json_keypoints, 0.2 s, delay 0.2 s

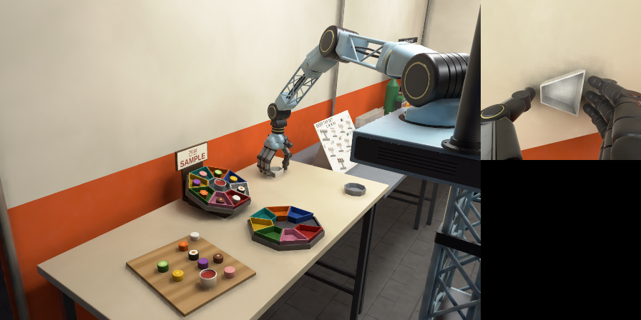R 796 -378 30, 0 3 -100, 31 95 3, 94, tips 0 -60 176, 30 58 178, 0 57 178, -30 58 178. Camera -190 1100 717, 59 -73 -34, -77 -64 1
{"arm": {"points": [795.4, -382.1, 150.4, 778.3, -432.5, 28.7, 813.5, -324.4, 32.2], "thumb": [0.0, -59.6, 175.6], "index": [30.3, 57.5, 177.9], "middle": [0.0, 57.4, 177.9], "ring": [-30.3, 57.6, 178.0]}}

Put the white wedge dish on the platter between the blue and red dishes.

{"arm": {"points": [794.9, -381.9, 149.3, 778.6, -431.7, 27.8, 813.2, -325.5, 31.0], "thumb": [0.0, -57.6, 175.6], "index": [30.3, 55.6, 177.9], "middle": [0.0, 55.4, 177.9], "ring": [-30.3, 55.6, 178.0]}}
